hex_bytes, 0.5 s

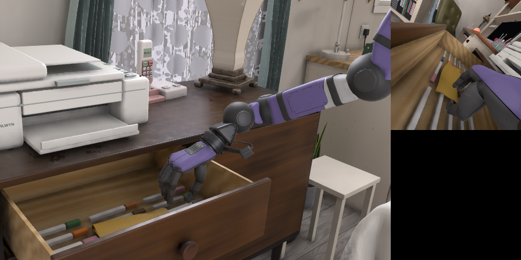R -5 488 880, -19 98 -10, -86 -21 -47, 36, tips 15 22 122, 21 74 123, 4 74 123, -13 74 120, -28 76 107. Base. Camera 1123, 2 34 94, 100 -7 0

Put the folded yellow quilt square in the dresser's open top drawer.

7F694735D8157B595283E7FF7BF8008018448008008438008008408017FF8377F2800800800
